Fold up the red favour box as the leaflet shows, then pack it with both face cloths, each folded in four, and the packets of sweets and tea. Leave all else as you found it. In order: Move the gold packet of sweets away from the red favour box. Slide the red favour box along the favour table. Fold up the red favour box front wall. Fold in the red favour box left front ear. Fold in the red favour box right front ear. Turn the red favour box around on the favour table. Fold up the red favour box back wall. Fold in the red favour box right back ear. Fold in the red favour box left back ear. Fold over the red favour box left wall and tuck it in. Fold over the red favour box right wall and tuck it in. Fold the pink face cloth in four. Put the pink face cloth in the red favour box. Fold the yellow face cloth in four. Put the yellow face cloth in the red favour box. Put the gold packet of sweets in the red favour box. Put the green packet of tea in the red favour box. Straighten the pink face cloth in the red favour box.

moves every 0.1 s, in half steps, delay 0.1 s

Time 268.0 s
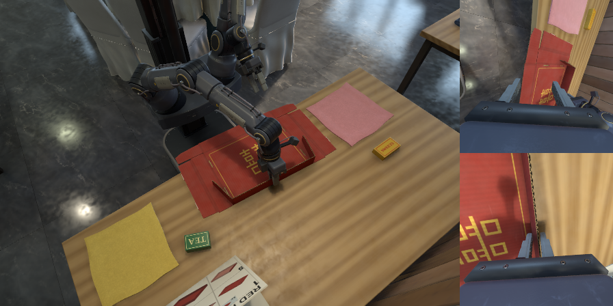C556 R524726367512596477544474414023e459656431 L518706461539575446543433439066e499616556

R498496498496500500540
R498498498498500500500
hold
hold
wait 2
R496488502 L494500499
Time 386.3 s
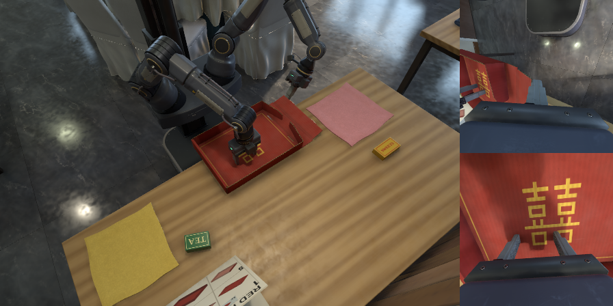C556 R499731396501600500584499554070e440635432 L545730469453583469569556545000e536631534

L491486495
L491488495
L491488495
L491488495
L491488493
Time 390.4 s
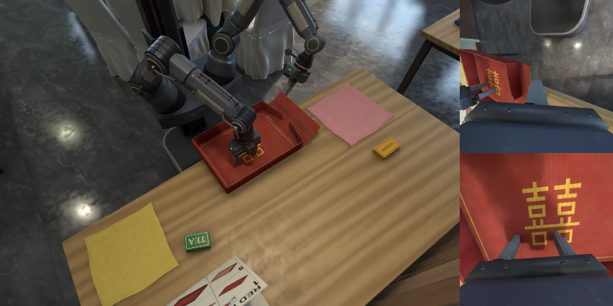C556 R499731396501600500584499554070e440635432 L542721467452583470569556545000e531627535

L513526509
L515524509
L513518509
L511510509
L505506506
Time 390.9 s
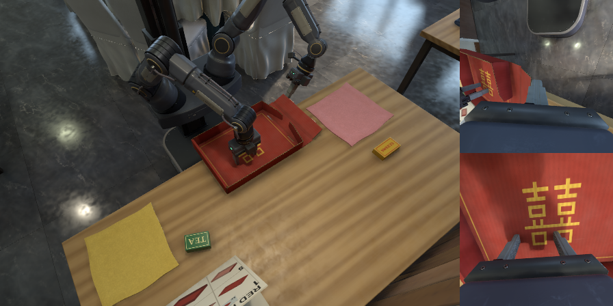C556 R499731396501600500584499554070e440635432 L545727469452583470569556545000e535630535

hold
hold
hold
R496506500
R498488502500498500500
R501468506500494498500
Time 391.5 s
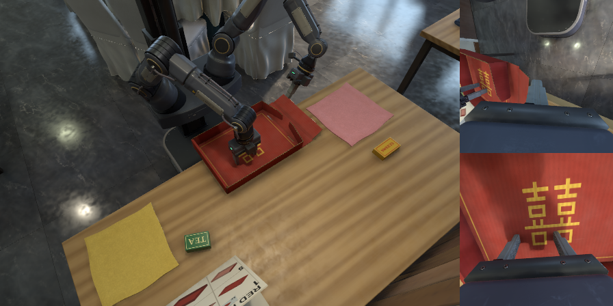C556 R499731396501600500584499554070e440635432 L546728470452583470569556545000e535630535

R507452509500486496500
R511458515500476496500
R518470516501468494503
R520480520501464494500
R520478520501462492500
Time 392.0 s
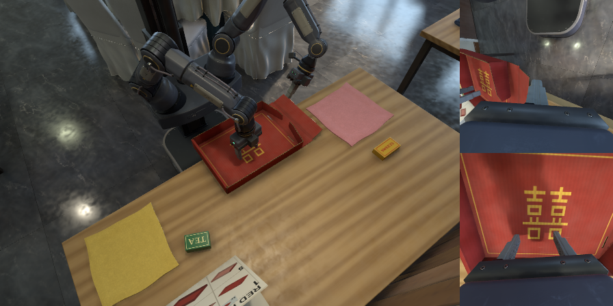C556 R501723399503600501574497567070e437632433 L546727470452583470569556545000e535630535

R520478524501462492497
R518478524501462492494 L498498500
R520480524501462494500
R520482522501464494500
R522482524503464494500
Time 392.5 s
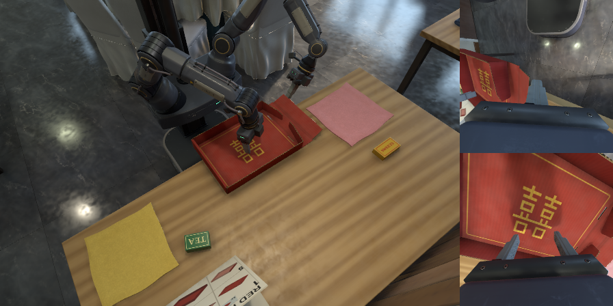C556 R507718404509600504547492588070e435631432 L546727470452583470569556545000e535630535

R520480524501462492500
R525486528499462490500
R527494530499464490500
R529498534497464490500
R531498535497464490503
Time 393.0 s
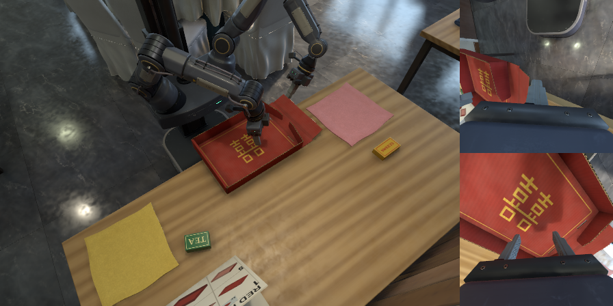C556 R514714411514599508516490598067e435632431 L546727470452583470569556545000e535630535

R531496535497464490500
R531496533497462490500
R531494533497462488495
R531494535497464488500
R529496536497464490500
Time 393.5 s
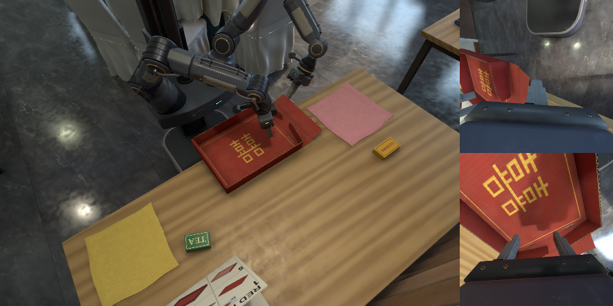C556 R523713419519598511482493598070e438634431 L546727470452583470569556545000e535630535

R531498537497462490504
R531498535497462490500
R531496533497466488500
R535500537499476490500
R544504538501486492500
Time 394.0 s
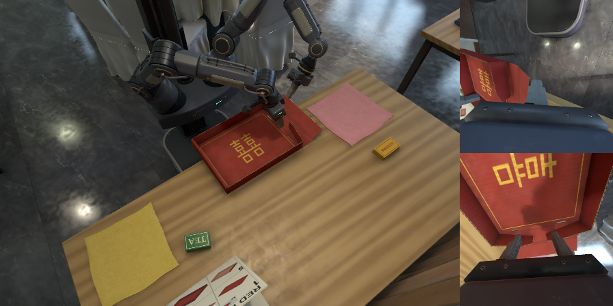C556 R531713428523596515451498587064e442637431 L546727470452583470569556545000e535630535

R552506540501494494500
R551506536503498494500
R543504530
R534502521502500496500
R519500512
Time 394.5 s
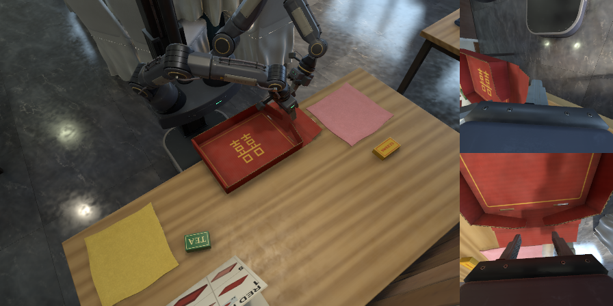C556 R544714437527594519445499584064e451643434 L546728470452583470569556545000e535630535

hold
hold
hold
R498500500 L502490502498500502500
R498504502 L508480501496500504500
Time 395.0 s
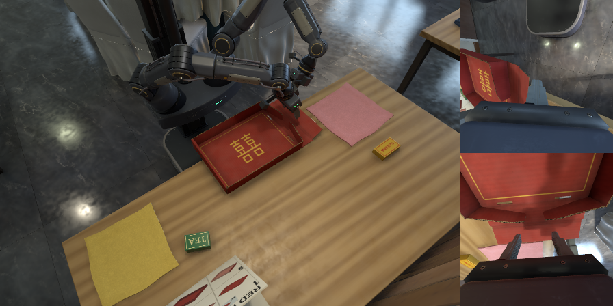C556 R546715439528594519445500584064e453644435 L546727470452583470569556545000e535630535

R498508502 L514470499495500509500
R498510500 L511466493493500511500
R498510498 L503472470493500511500
R498510500 L495480446493500511500
R498510500 L492494436495500509500
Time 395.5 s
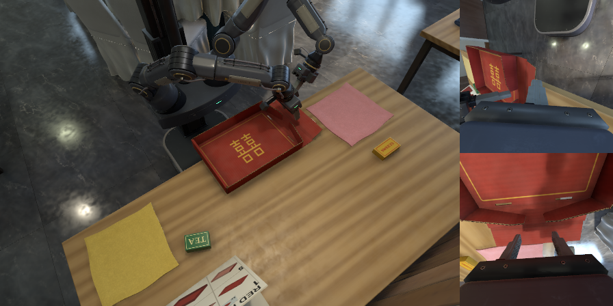C556 R547717439528594519445500584064e453645434 L549721466446577466564564542000e536631535

R498510500 L495506444494500505500
R496510500 L499514450496500502500
R494510499 L504520459
R496510498 L506524477
R496510500 L503526492
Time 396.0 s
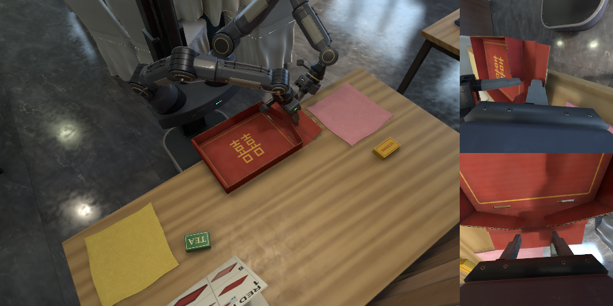C556 R546720439528594519445500584064e453645434 L549724453443574464562567540000e543637528

R498510502 L502526502
R498510500 L502524504
R498510498 L502520504
R498510498 L502514502
R498508500 L500506500
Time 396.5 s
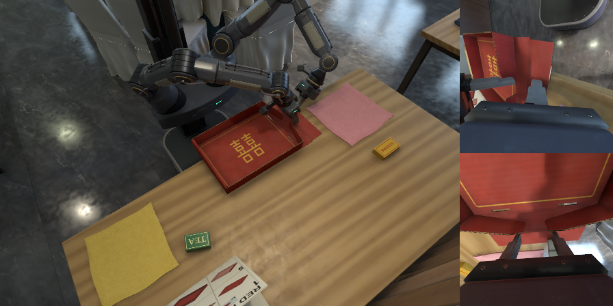C556 R546723438528594519445500584064e454646433 L550730453443574464562568540000e546641526

R498506500 L500506500
hold
hold
hold
R489502493500500500505
R479504488500500500506
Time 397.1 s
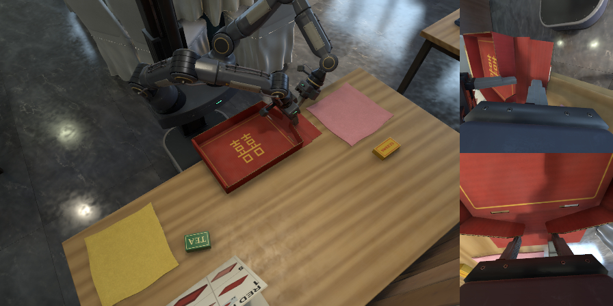C556 R546724438528594519445500584064e454647433 L550730453443573464562568540000e546641526

R468508481
R464510479500500500513
R462508477
R460504478500500500513
R458500476
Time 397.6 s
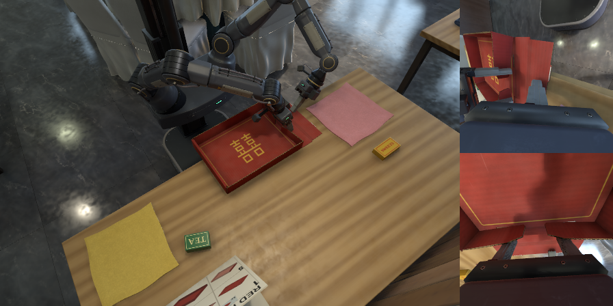C556 R538727433528594519445500584090e449645429 L550730453443573464562568540000e546641526

R457500474500500500505
R459498472
R459498472500500500503
R461498473
R464500475
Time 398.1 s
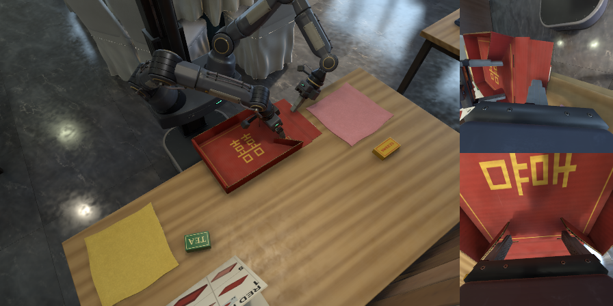C556 R528727426528594518445500584104e441641425 L550730453443573464562568540000e546641526

R466504479
R470506483
R477508488
R483512491
R490514495
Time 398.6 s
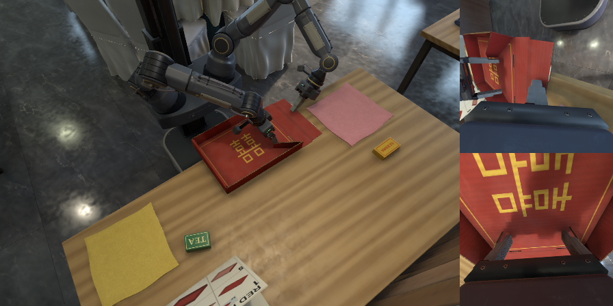C556 R521728422528594519445500584104e435639422 L550730453443573464562568540000e546641526

R494516497
R496512500
R496510502
R496510502500500500500
hold
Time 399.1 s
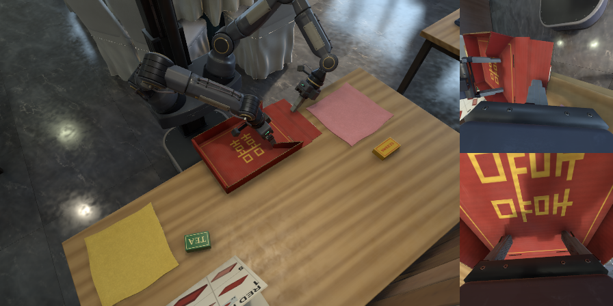C556 R520730421529594519445500584104e434640421 L550730453443573464562568540000e546641526

hold
R496514500 L498494502
R498516500 L497482508
L498468518502500498500
L500460526504500496500
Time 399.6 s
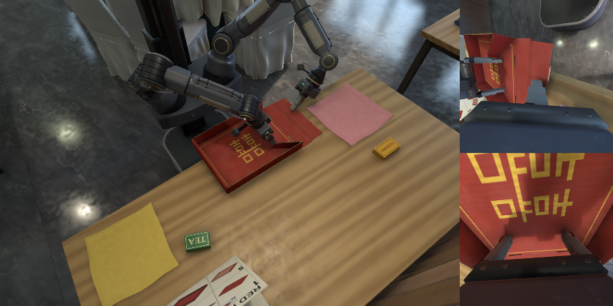C556 R520730421529594519445500584104e434640421 L550728454443574464562568540000e545640526

L504462542503500494500
L505472556505500491500
L500498562507500489500
L491524559507500489500
L484538544507500491500
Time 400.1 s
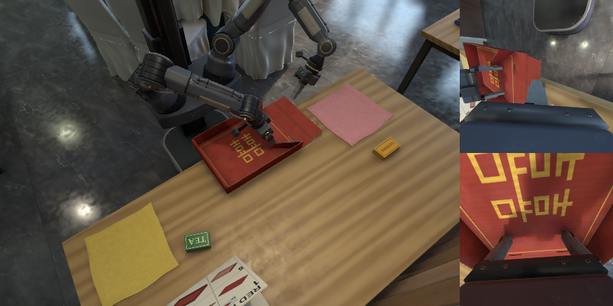C556 R520730421529594519445500584104e434640421 L550723466449579467566561543000e538632533

L482540524505500493500
L480532504503502494500
L479520494
L479502490
L483486489
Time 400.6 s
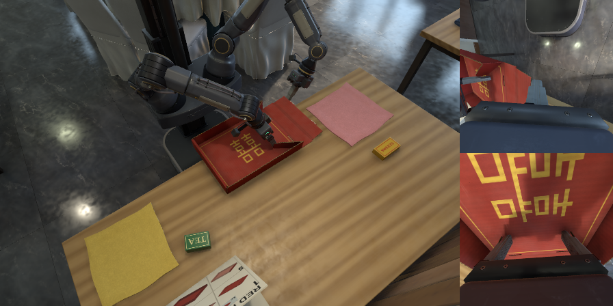C556 R520730421529594519445500584104e434640421 L546731470452583470569556545000e537631534

L481474490
R498516502 L481470490
L483466491
L481466492
L479464488
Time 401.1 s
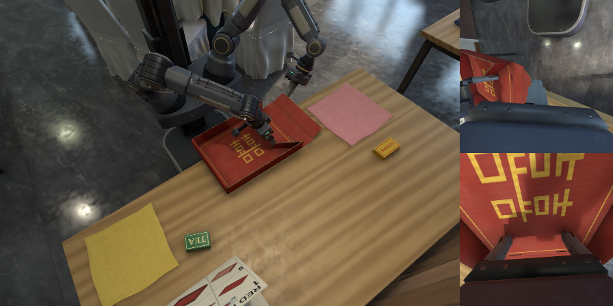C556 R520730421529594519445500584104e434640421 L543724468453583470570556545000e533628534

L477462486
L474462484
L476464482500500500508
L482470476
L489476465500500500519
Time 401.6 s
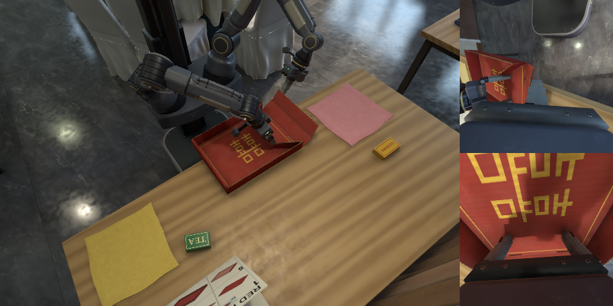C556 R520730421529594519445500584104e434640421 L538716464453583470570556545000e528625535

L500482452502500498500
L511486445502500496532e522516476
L517488438502500496500
L516492434502498496517
L516496434502498496500
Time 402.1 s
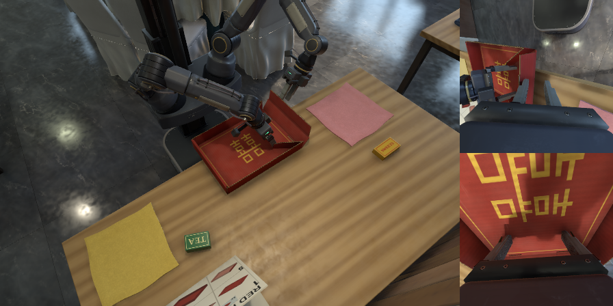C556 R520730421529594519445500584104e434640421 L540712452454584472571554546039e531627530

L516498434502498496506
L513500447502500496500
L507500461
L504500482
L501500494500498498500
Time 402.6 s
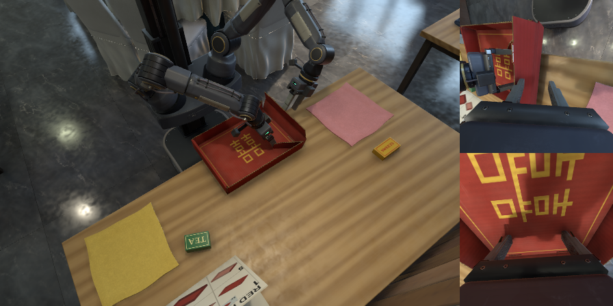C556 R520730421529594519445500584104e434640421 L543712439457586473572551546050e536632520

hold
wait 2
R496516502500500500490
R496514502500500500490
R496514502498500500490
R498514502498500500490
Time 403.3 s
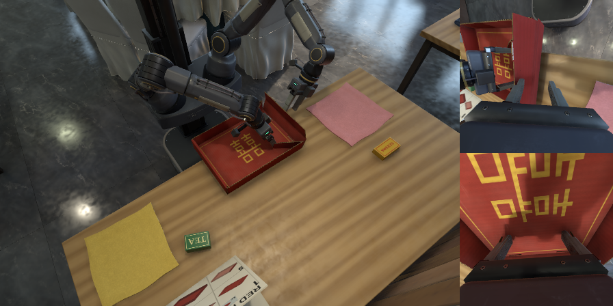C556 R520730421529594520445500584098e434640421 L543712438457586473572551547050e536632520

R498514502498500500490
R498514502500500500490
R498514502500500500490
R498514500498500500460
R498514500498500500490
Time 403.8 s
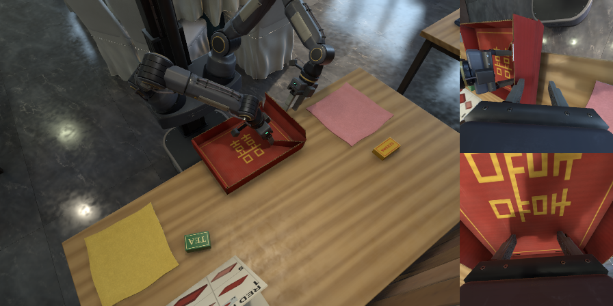C556 R520730422529594520445500584085e434640421 L543712438457586473572551547050e536632520

R500514500498500500490
R500514498498500500479
hold
R498514504500500500500
hold
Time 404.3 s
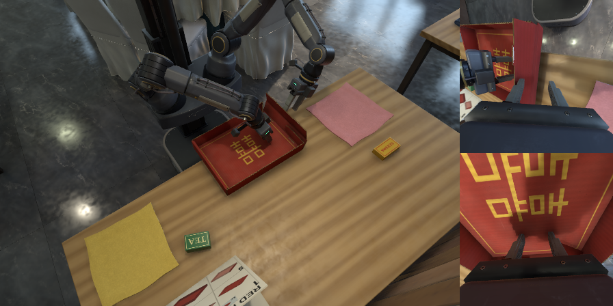C556 R520730422528594519445500583041e434640421 L543712438457586473572551547050e536632520

R500514500
R500514500498500500473
hold
hold
hold
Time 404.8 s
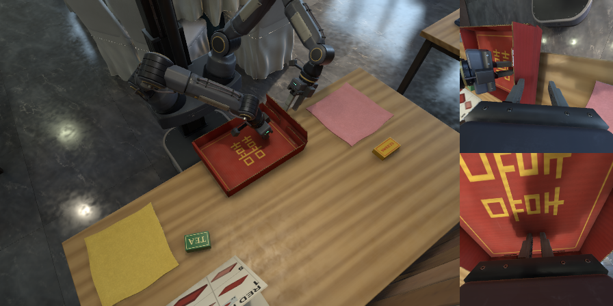C556 R520730422528594519445500584010e434640421 L543712438458586473572550547050e536632520

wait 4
L496498498
L491500495
L489500493
L489500493
L489500491
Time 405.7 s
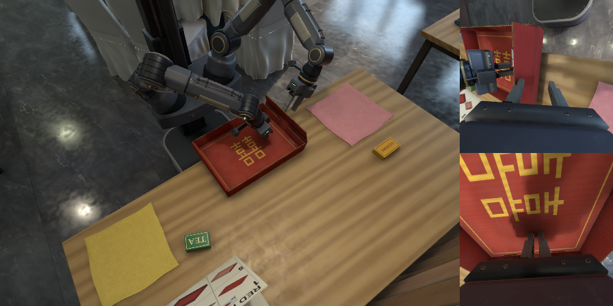C556 R520730422528594519445500584009e434640421 L542712438457586473572551547050e536632519

L489502491
L491502491
L491500493
L489500491
L489500491
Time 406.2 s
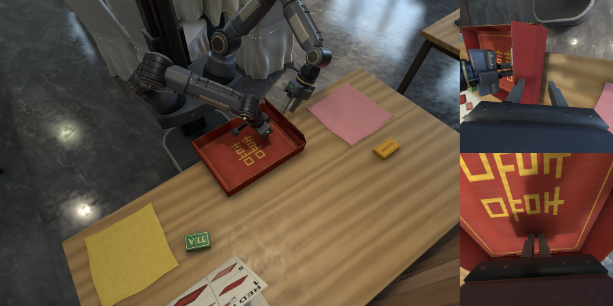C556 R520730422528594519445500584009e434640421 L540712436457586473572551547050e536632518

L489500491
L489502491
L489502491
L491504493
L489504491
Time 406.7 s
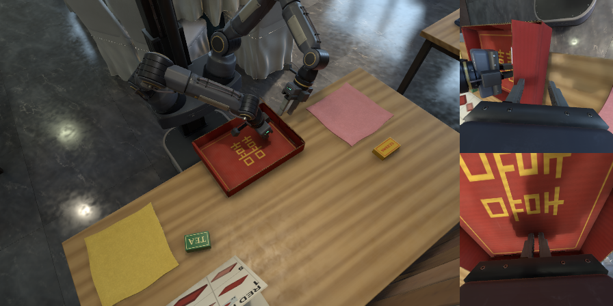C556 R520730422528594519445500584009e434640421 L538712434457586473573550547050e536632517

L489504491500498500504
L489504491
L491504493
L491506491
L491508491
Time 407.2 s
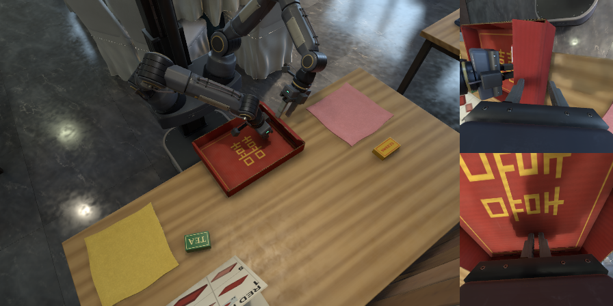C556 R520730422528594519445500584009e434640421 L536714432458586473572550547053e536632515

L489508491
L489508493500500500504
L489510493500500498500
L489510493
L489510493502500498500
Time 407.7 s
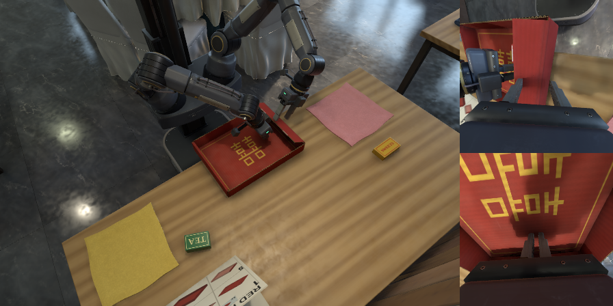C556 R520730422528594519445500584009e434640421 L534716431458587473573550547057e536633514

L490510495
L491512495502500498500
L492512497502498498503
L494512497502500498503
L494514497502500498503
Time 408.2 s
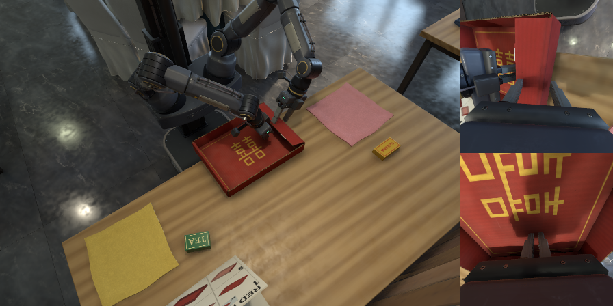C556 R520730422528594519445500584009e434640421 L533718429459587474573549548057e536633512

L494516497502500498503
L494516497502500498503
L494512499500500498495
L496508500
hold
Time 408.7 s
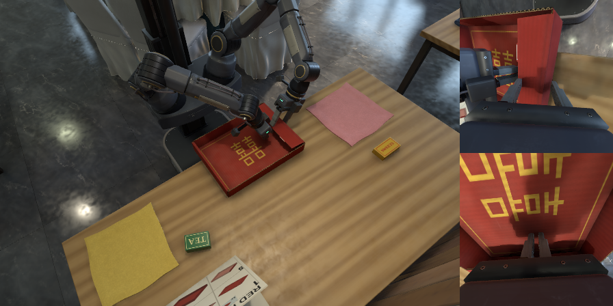C556 R520730422528594519445500584009e434640421 L532721428460588474574548548060e536634511

L498502502502500500505
hold
hold
R500514500500500500500
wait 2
R498504500
R498494500500500500504
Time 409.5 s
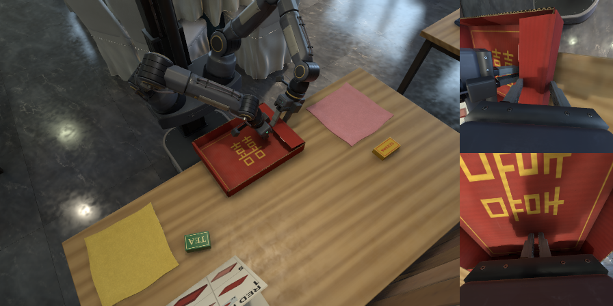C556 R520730422529594519445500584009e434640421 L532721428460588474573548548055e536634511

R494484497500506502500
R491474491500512504512
R482478482501520508500
R478488474503526510520
R477492470503532510500
